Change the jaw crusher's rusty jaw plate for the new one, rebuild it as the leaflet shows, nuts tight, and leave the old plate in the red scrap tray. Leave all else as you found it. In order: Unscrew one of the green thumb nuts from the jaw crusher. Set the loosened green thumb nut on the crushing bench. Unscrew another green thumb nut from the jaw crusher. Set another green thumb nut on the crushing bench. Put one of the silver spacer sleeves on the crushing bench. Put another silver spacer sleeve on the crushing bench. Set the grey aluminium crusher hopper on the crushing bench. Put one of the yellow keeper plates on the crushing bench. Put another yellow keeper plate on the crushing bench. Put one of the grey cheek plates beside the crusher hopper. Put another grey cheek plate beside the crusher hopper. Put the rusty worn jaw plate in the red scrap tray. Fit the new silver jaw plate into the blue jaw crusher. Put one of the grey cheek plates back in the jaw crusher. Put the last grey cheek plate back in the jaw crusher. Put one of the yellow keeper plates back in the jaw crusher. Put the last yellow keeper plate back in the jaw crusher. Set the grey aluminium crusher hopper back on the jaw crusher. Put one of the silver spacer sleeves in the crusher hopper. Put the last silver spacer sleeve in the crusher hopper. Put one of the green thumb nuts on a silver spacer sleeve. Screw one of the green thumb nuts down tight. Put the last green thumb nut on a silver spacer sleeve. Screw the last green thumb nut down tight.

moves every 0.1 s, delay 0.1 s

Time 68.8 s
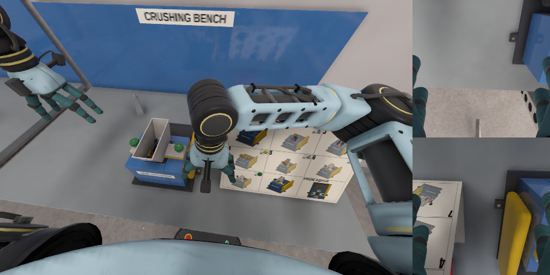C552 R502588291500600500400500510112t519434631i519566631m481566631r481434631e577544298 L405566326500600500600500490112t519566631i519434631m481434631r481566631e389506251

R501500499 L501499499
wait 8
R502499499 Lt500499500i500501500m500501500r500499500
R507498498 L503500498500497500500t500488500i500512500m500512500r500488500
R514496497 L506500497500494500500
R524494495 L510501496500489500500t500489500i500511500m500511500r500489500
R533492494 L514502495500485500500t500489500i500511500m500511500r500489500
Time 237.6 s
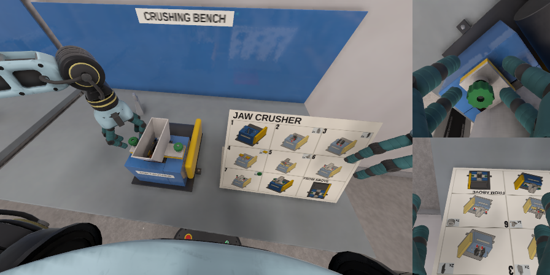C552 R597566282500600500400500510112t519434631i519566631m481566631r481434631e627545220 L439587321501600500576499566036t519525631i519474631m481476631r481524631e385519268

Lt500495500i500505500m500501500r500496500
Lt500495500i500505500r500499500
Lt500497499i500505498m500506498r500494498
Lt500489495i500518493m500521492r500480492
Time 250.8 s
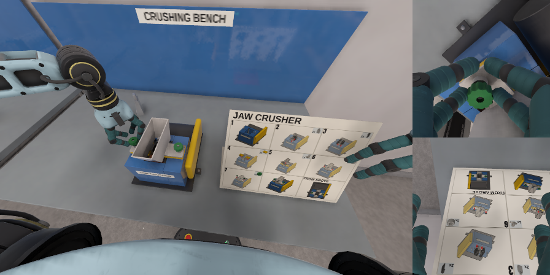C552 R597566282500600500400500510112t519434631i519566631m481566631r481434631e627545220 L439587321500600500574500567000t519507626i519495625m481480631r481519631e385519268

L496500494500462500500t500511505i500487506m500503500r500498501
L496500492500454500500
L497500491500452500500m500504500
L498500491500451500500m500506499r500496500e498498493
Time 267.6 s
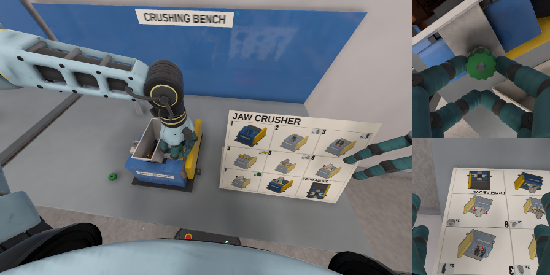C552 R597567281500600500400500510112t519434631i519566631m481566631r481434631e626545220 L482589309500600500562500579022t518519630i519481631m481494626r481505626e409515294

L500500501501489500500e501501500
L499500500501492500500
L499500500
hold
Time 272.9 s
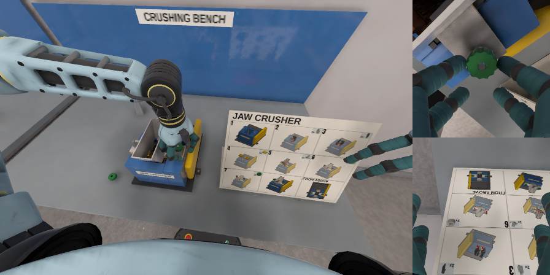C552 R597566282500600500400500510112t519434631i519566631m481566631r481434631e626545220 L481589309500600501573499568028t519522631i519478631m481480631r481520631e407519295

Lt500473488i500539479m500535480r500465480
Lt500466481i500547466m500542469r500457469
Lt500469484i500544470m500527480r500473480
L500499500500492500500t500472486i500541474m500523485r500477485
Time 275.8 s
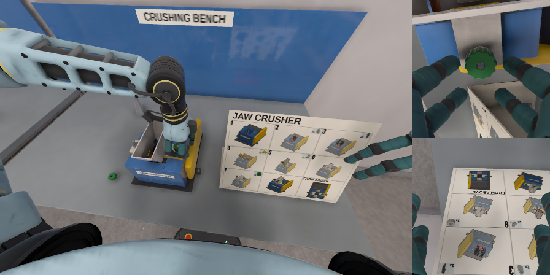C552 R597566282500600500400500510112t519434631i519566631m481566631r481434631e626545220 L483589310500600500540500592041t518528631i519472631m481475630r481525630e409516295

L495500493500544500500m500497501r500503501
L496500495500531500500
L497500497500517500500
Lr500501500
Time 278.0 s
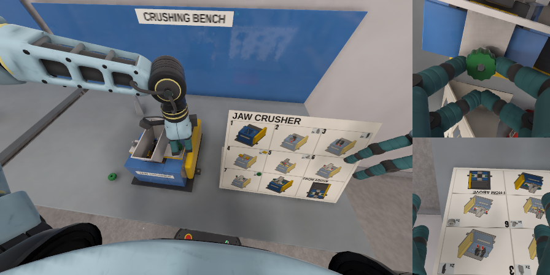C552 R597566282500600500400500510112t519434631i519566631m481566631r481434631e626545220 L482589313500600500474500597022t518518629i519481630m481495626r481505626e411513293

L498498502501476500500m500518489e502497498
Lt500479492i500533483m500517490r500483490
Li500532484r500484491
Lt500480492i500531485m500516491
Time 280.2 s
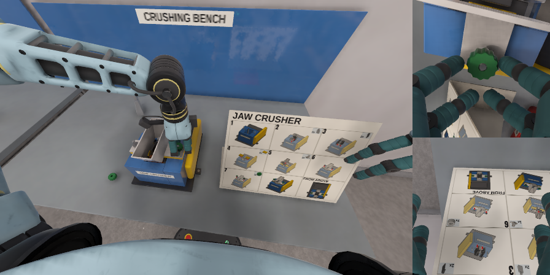C552 R597566282500600500400500510112t519434631i519566631m481566631r481434631e626545220 L483588312501600501507499600038t518527631i519473631m481485628r481515628e410515294

L497500493500547500500t500499500m500491502r500509502
L496501493500547500500m500495501e494511502
L495500494500544500500m500497501r500503501
L496500495500531500500
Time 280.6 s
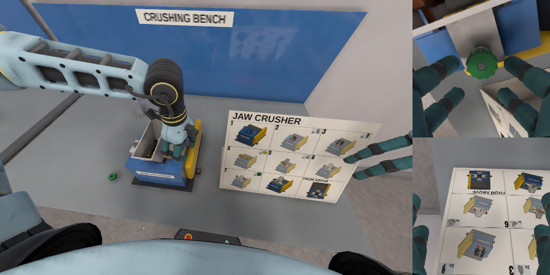C552 R597566282500600500400500510112t519434631i519566631m481566631r481434631e626545220 L482589309501600501557499582041t518528631i519472631m481473631r481526631e408518295

L497500497500517500500
Lr500501500
hold
hold
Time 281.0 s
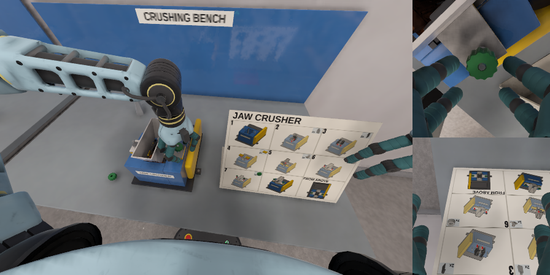C552 R597566282500600500400500510112t519434631i519566631m481566631r481434631e626545220 L481588309501600500573499568041t518528631i519472631m481472631r481527631e407519295

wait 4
L499500499
hold
hold
Lt500489500i500511500m500510500r500490500
Lt500492498i500513497m500513497r500487497
Lt500497500i500503500m500504500r500496500
Lt500501500i500504500m500504500r500496500
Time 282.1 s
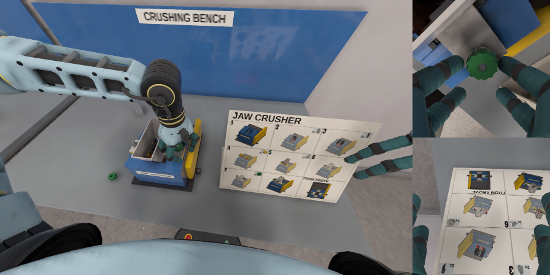C552 R597566282500600500400500510112t519434631i519566631m481566631r481434631e626545220 L481589309501600500573499568026t518522630i519480630m481481630r481519630e407519295

Lt500486496i500519494m500517494r500483494
Lt500473488i500537480m500535480r500464480
L499500500t500467481i500545467m500542468r500458468
Lt500471484i500541472m500527480r500473480
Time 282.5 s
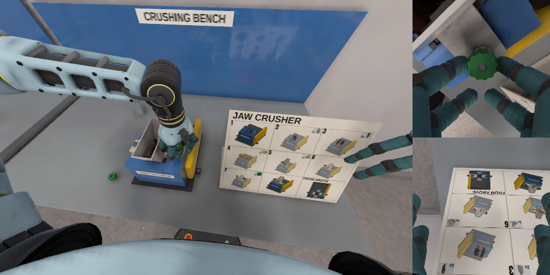C552 R597566282500600500400500510112t519434631i519566631m481566631r481434631e626545220 L481589309501600500573499568022t518519630i519482630m481495625r481505625e407519295

L499499500500492500500t500473487i500539475m500524484r500476484
L501499502500477500500t500475489i500537478m500521487r500479487e503497501
L502499504500464500500t501476490i500536480m500520488r500480488
L503499506501457500500t501477491i500534481m500519489r500481489
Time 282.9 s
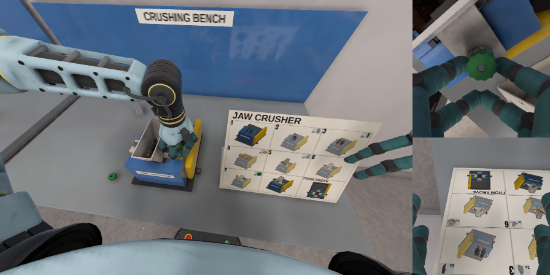C552 R597566282500600500400500510112t519434631i519566631m481566631r481434631e626545220 L482589309500600500563500578022t518519630i519482630m481495626r481505626e408518295

L502499507501454500500t501478491i500533483m500517490r500483490e507492500
L501499507501453500500t500479492i500531484m500516491r500484491
L500499507500453500500t500481493i500529486m500514493r500486493
L499499507500453500500t500483494i500527488m500512494r500488494e504493497
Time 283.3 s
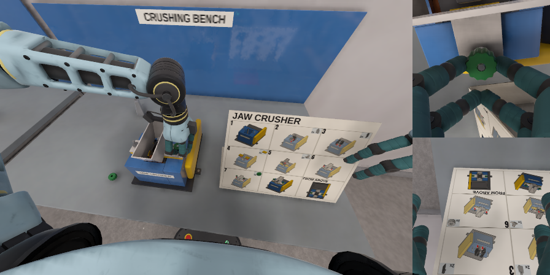C552 R597566282500600500400500510112t519434631i519566631m481566631r481434631e626545220 L483589312500600501515499599022t519519630i519481631m481495626r481505626e410515295

L498499507500453500500t500484495i500525489m500510495r500490495
L496499507501453500500t500486495i500523490m500508496r500492496
L496498505501462500500t500488496i500520492m500505497r500494497
L497499503500476500500t500490496i500518493m500503498r500497498e501497499
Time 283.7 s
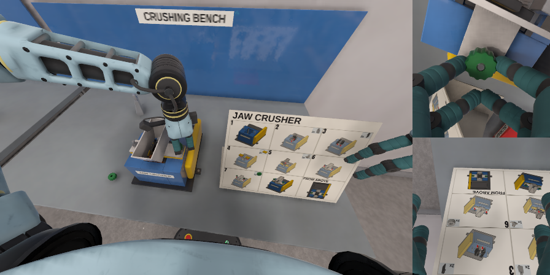C552 R597566282500600500400500510112t519434631i519566631m481566631r481434631e626545220 L482588314500600501462499592022t519519630i519481631m481494627r481506627e412512293

L498499501t500491497i500516494m500501499r500499499
Lt500492498i500515495m500501500
Lt500491497i500517494m500502499r500498499
Lt500490496i500520492m500504498r500496498
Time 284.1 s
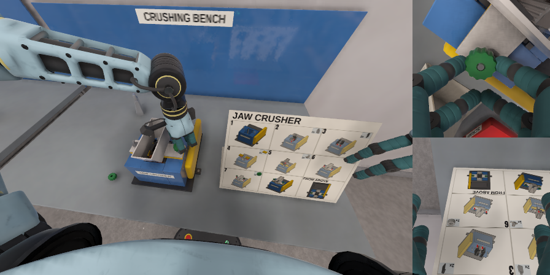C552 R597566282500600500400500510112t519434631i519566631m481566631r481434631e626545220 L482588315500600500449500586023t519519631i519480631m481493627r481507627e412512293

L499499499500503500500t500492498i500515495m500503499r500497499
L500499497500515500500t500497500i500505499m500501500r500499500
L500500495500530500500t500501500i500499500m500498500r500501500
L500500493501541500500t500503500i500497500m500496500r500503500e497508504
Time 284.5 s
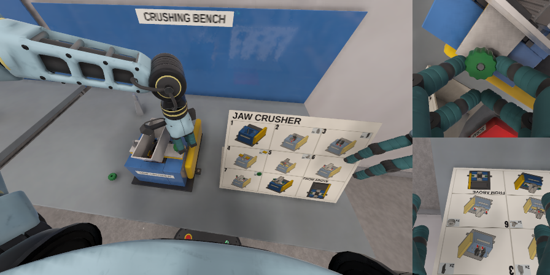C552 R597566282500600500400500510112t519434631i519566631m481566631r481434631e626545220 L482588314500600500461500592025t519520631i519479631m481493627r481507627e411513293

L500500492500545500500t500505499i500495499m500495500r500505500
L499500491500546500500t500510500i500491500m500485503r500515503
L498501491500547500500t500506500i500493500m500485503r500516503e494510503
L498500491500547500500i500497500m500486503r500514503
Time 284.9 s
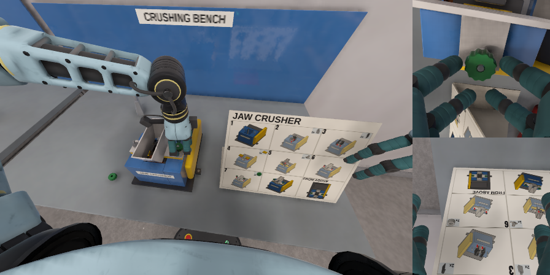C552 R597566282500600500400500510112t519434631i519566631m481566631r481434631e626545220 L482589312500600501513499599040t519528631i519472631m481481629r481518629e410515294

L497500492500547500500r500509502
L497500493500547500500i500501500m500495501e493509501
L496500493500544500500r500503501
L496500495500531500500
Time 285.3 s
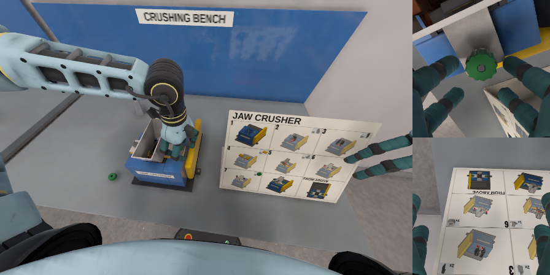C552 R597566282500600500400500510112t519434631i519566631m481566631r481434631e626545220 L482589309500600500563500578041t519528631i519471631m481473631r481527631e408518295

L497499497500517499500
Lr500501500
hold
L500500499500500500500
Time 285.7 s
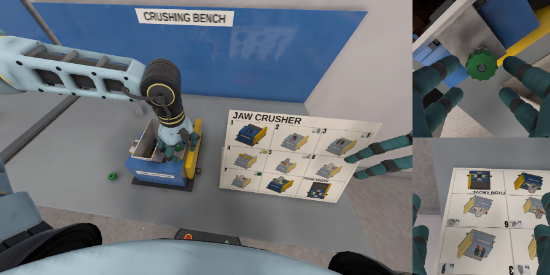C552 R597566282500600500400500510112t519434631i519566631m481566631r481434631e626545220 L481588309501600500574499568041t519528631i519472631m481473631r481528631e407519295

hold
hold
L499500499t500490500i500511500m500510500r500495500
hold
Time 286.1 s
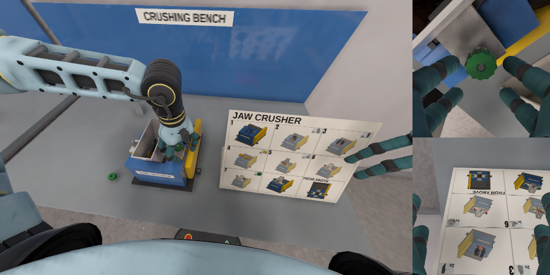C552 R597566282500600500400500510112t519434631i519566631m481566631r481434631e626545220 L481588309501600500573499568037t519526631i519473631m481474631r481527631e407519295

Lt500496500i500505500m500504500r500495500
Lm500504500r500495500
L500499500500492500500r500495500
L501499501500477500500t500499500i500503499m500501500r500499500e503497501
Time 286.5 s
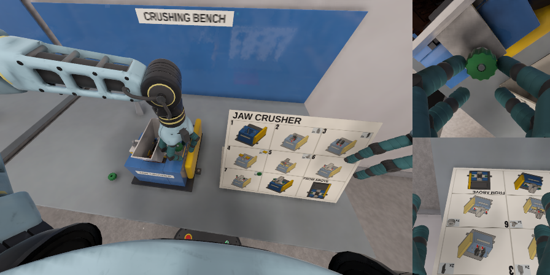C552 R597566282500600500400500510112t519434631i519566631m481566631r481434631e626545220 L481588309501600500572499569029t519522631i519478631m481481631r481521631e407518295

L502499504500464500500t500486495i500522491m500519492r500481492
L502499505500457500500t500473488i500539478m500535479r500464479
L502499507500454500500t500467482i500546467m500542469r500457469e507493500
L502499507500453500500t500471484i500543471m500527480r500473480
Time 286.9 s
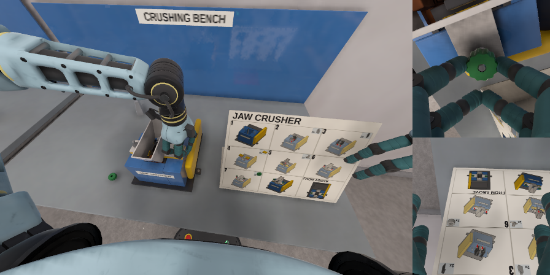C552 R597566282500600500400500510112t519434631i519566631m481566631r481434631e626545220 L482589310500600500535500594021t518519630i519482630m481496625r481506625e409516295

L501499508501453500500t500473487i500541475m500524484r500476484
L499498508501453500500t500475489i500538478m500521487r500478487e505492498
L498498508500454500500t500477490i500537479m500519488r500480488
L497498508500454500500t500479491i500535481m500518489r500481489
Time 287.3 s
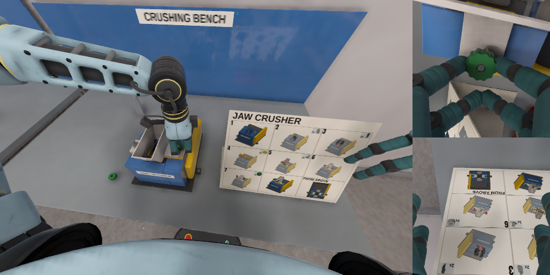C552 R597566282500600500400500510112t519434631i519566631m481566631r481434631e626545220 L483589313500600500481500598021t518518630i519481631m481496626r481506626e411514294

L497498506501462500500t500481492i500533483m500515491r500484491
L497498504501476500500t500483493i500531485m500513492r500486492
L498498502501489500500t500484494i500529487m500511494r500488494
Lt500485495i500528488m500510495r500489495
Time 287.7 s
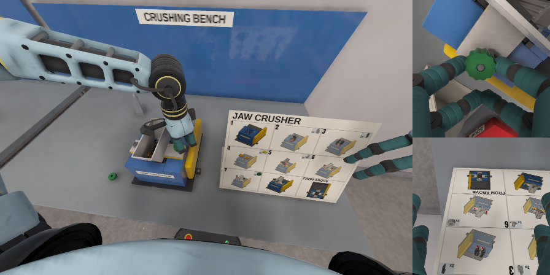C552 R597566282500600500400500510112t519434631i519566631m481566631r481434631e626545220 L482589315500600500449500586022t518518630i519480631m481496626r481506626e412512293

Li500527488r500490495
Lt500486495i500526488m500509495r500491495
L499499500500503500500t500490497i500519493m500506497r500494497e500503502
L500499498500516500500t500497499i500507498m500502499r500498499
L501498495500530500500t500501500i500499500m500499500r500501500
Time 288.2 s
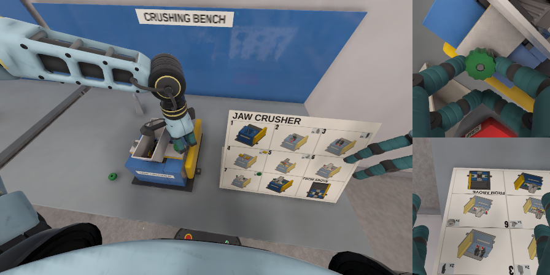C552 R597566282500600500400500510112t519434631i519566631m481566631r481434631e626545220 L482589315500600500450500586023t518518630i519480631m481495626r481507627e411512293

L501498493500541500500t500503500i500497500m500497500r500503500e497509504
L501499492500546500500t500505500i500496500m500495500r500505500
L499500491500547500500t500510500i500492499m500484503r500514502
L498501492501548500500i500492499m500483504r500515503e495510503
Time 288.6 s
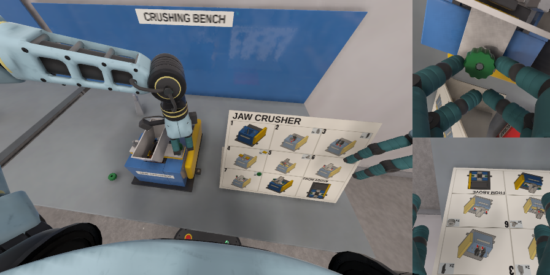C552 R597566282500600500400500510112t519434631i519566631m481566631r481434631e626545220 L483588313500600500492500600031t518523630i519475631m481491626r481511627e410515294

L497500492501547500500t500504501i500497500m500484504r500514504
L497500492500547500500r500509502
L496500492500547500500i500502500m500494501e494510502
L496500492500544500500t500499500
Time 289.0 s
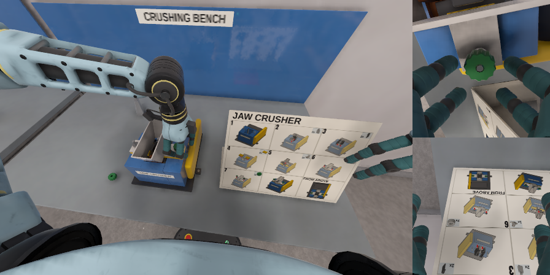C552 R597566282500600500400500510112t519434631i519566631m481566631r481434631e626545220 L482588310501600501546499589042t518529631i519471631m481475631r481526631e408517295

L496500494500532500500
hold
hold
hold
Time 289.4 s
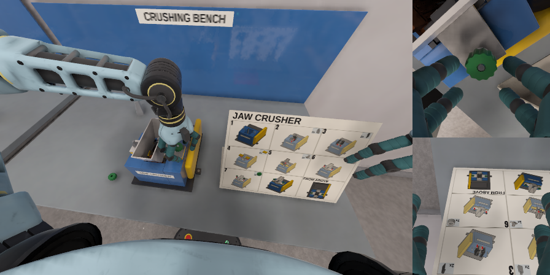C552 R597566282500600500400500510112t519434631i519566631m481566631r481434631e626545220 L481588309501600500573499568041t518528631i519472631m481473631r481527631e407519295

hold
hold
Lt500490500i500511500m500510500r500490500
Lt500491497i500513497m500512497r500488497
Lt500496500i500503500m500503500r500497500
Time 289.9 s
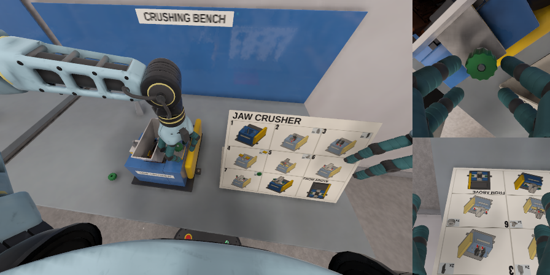C552 R597566282500600500400500510112t519434631i519566631m481566631r481434631e626545220 L481588309501600500573499568027t518522631i519478631m481479630r481521630e407519295

Li500501500m500504500r500497500
Lt500488497i500517494m500515495r500485495
Lt500475489i500536481m500534482r500466482
Lt500467481i500546467m500542469r500458469
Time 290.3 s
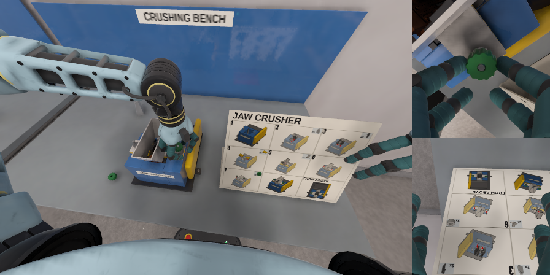C552 R597566282500600500400500510112t519434631i519566631m481566631r481434631e626545220 L481588309501600500573499568023t518520630i519481630m481494626r481507626e407519295

Lt500470484i500543472m500528480r500472480
L500499500500492500500t500472486i500541475m500524484r500476484
L501499501500477500500t501474488i500539477m500522486r500478486e503497501
L502500503500464500500t501475489i500537479m500521487r500479488
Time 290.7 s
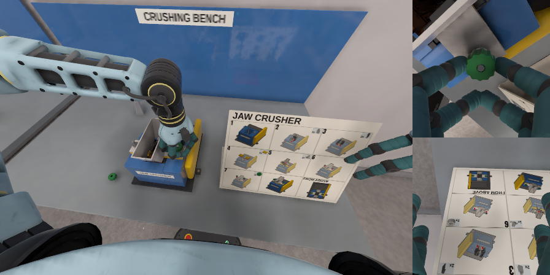C552 R597566282500600500400500510112t519434631i519566631m481566631r481434631e626545220 L481589309500600500567500574022t518519630i519481630m481495625r481505625e408518295

L502500504500457500500t500477490i500536481m500519489r500481489
L501499505501454500500i500534482m500518489r500483489e506493499
L500499506501453500500t500479491i500532483m500517490r500484490
L500499506501453500500t500480492i500531485m500515492r500486492
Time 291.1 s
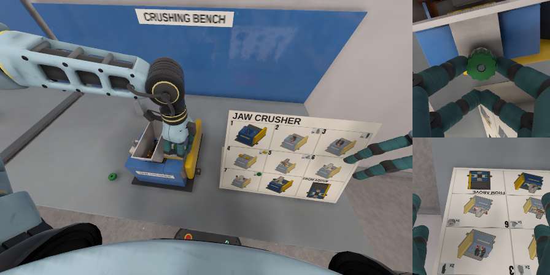C552 R597566281500600500400500510112t519434631i519566631m481566631r481434631e626545220 L482589311500600500522500598022t518519630i519481630m481495626r481505626e409516294

L499499506500453500500i500530486m500514492
L497499507500453500500t500481493i500529487m500513493r500487493e504493497
L497499507500453500500t500482493i500528487r500488494
L496499506501461500500i500527488m500512494r500489494
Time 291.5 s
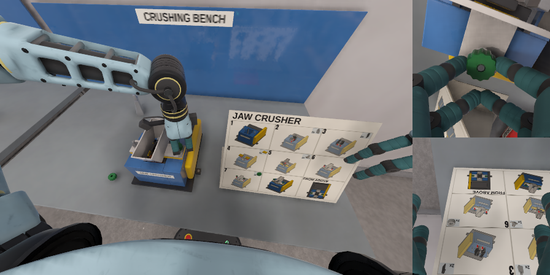C552 R597566282500600500400500510112t519434631i519566631m481566631r481434631e626545220 L482588314500600500468500595022t518519630i519481631m481494626r481505626e411513293

L497499504501476500500t500484494i500526488m500511494r500490494
Li500526489m500510495r500491495
Lt500485495i500525490m500509496r500492496
Li500524490
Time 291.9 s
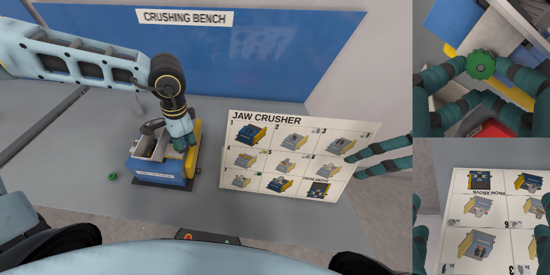C552 R597566282500600500400500510112t519434631i519566631m481566631r481434631e626545220 L482588315500600500449499586023t518519630i519480631m481494626r481505626e412512293

Lt501486495m500508496r500493496
L499500499500503500500t500490497i500518493m500506497r500495497
L500500498500516500500t500497499i500506498m500502499r500498499e498505503
L501500496500530500500t500501500i500499500m500499500r500501500
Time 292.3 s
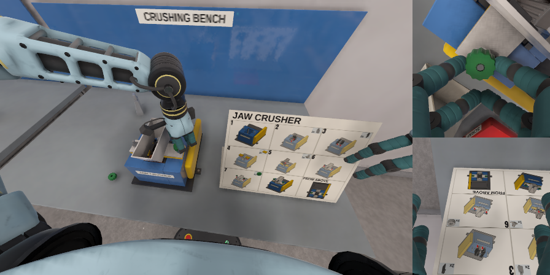C552 R597566282500600500400500510112t519434631i519566631m481566631r481434631e626545220 L482588315500600500452500588024t518519630i519480631m481494627r481506626e411512293

L501500494500541500500t500503500i500497500m500497500r500503500
L501500492500545500500t500505500i500496500m500495500r500505500e496509504
L500500492500547499500t500510501i500492500m500485503r500515503
L499500491500547499500t500506501m500483504r500516504
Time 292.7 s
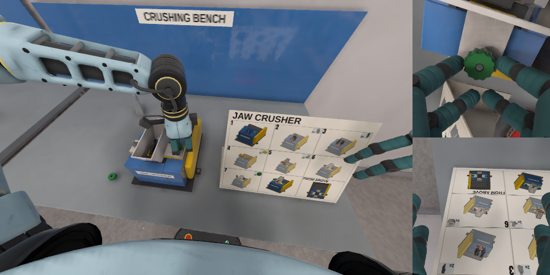C552 R597566282500600500400500510112t519434631i519566631m481566631r481434631e626545220 L483588313500600500500500600034t518524631i519475631m481488627r481512627e410515294

L498500491500547500500i500497500m500485503r500515503e494509503
L497500491500547500500m500491502r500509502
L496499492500547500500i500501500m500495501r500505501
L495499493500544500500r500503501e492509501
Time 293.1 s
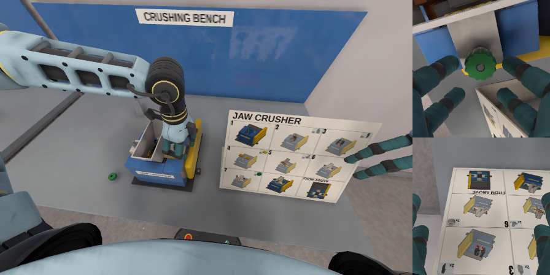C552 R597566282500600500400500510112t519434631i519566631m481566631r481434631e626545220 L482588310500600500552500586041t518528631i519471631m481474631r481526631e409517295

L496499495500531500500
L497500497500517500500m500499500
hold
L499500499
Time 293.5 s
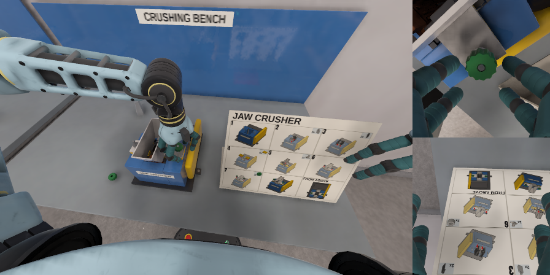C552 R597566282500600500400500510112t519434631i519566631m481566631r481434631e626545220 L481588309500600500573500568040t518528631i519472631m481472631r481527631e407519295

hold
hold
Lt500494500i500511500m500510500r500495500
hold
Lt500494500i500505500m500505500r500495500
